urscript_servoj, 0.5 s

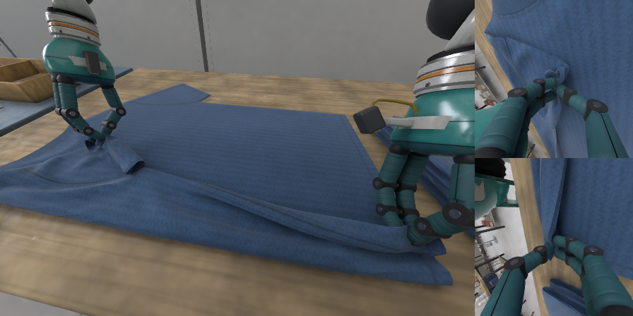R joints 75 40 -77 91 105 -100 54, 327 -130 39, -55 -13 -82, 80 18 -57, 0, tips 0 -7 145, 12 7 146, -12 7 146. L joints 41 75 -43 100 -84 101 24, 317 378 43, -43 -10 -90, 90 -15 -41, 0, tips 0 11 145, 12 -3 146, -12 -3 146. Torso joints 486. Base. Head 22 45. Camera 184 31 225, 66 27 -71, 38 -93 0
servoj([1.3116, 0.7035, -1.3439, 1.5948, 1.8257, -1.7399, 0.9346]) # right
rq_move(255) # right
set_thumb([0.000, -0.007, 0.145]) # right
set_index([0.012, 0.007, 0.146]) # right
set_middle([-0.012, 0.007, 0.146]) # right
servoj([0.7166, 1.3008, -0.7426, 1.7405, -1.4672, 1.7630, 0.4270]) # left
rq_move(255) # left
set_thumb([0.000, 0.011, 0.145]) # left
set_index([0.012, -0.003, 0.146]) # left
set_middle([-0.012, -0.003, 0.146]) # left
set_torso([0.486])
set_base([0.000, 0.000, 0.0000])
set_head([0.3844, 0.7854])

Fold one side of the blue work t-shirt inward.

servoj([1.3200, 0.7756, -1.3436, 1.7531, 1.7091, -1.6175, 1.0065]) # right
rq_move(182) # right
set_thumb([0.000, -0.027, 0.145]) # right
set_index([0.012, 0.026, 0.147]) # right
set_middle([-0.012, 0.026, 0.147]) # right
servoj([0.6824, 1.3377, -0.7200, 1.8192, -1.5318, 1.6715, 0.4551]) # left
rq_move(183) # left
set_thumb([0.000, 0.027, 0.145]) # left
set_index([0.012, -0.026, 0.147]) # left
set_middle([-0.012, -0.026, 0.146]) # left
set_torso([0.487])
set_base([0.000, 0.000, 0.0001])
